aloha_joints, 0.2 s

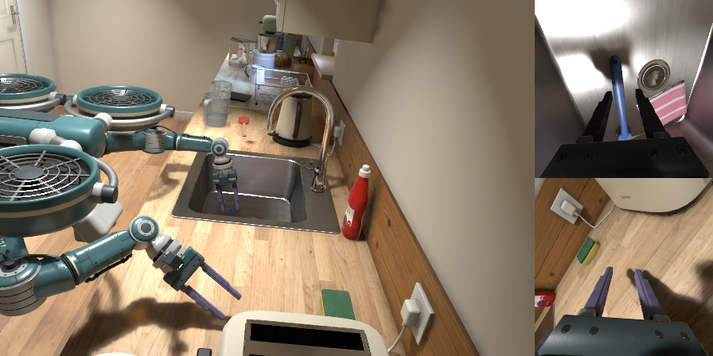R joints 89 59 -83 108 -139 70 121, 514 -283 957, 81 -18 -56, -57 -49 -66, 40. L joints 78 48 -75 48 87 -75 -94, 470 364 800, 24 -12 -96, 97 -1 24, 42. Torso joints 440. Camera 535 -920 1576, 4 89 -45, 99 1 11
[1.355, 0.840, -1.304, 0.834, 1.526, -1.315, -1.636, 0.53, 1.553, 1.032, -1.446, 1.882, -2.424, 1.224, 2.104, 0.50, 0.440]

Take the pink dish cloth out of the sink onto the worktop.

[1.388, 0.775, -1.355, 0.874, 1.424, -1.311, -1.640, 0.48, 1.553, 1.033, -1.446, 1.882, -2.424, 1.224, 2.104, 0.50, 0.440]
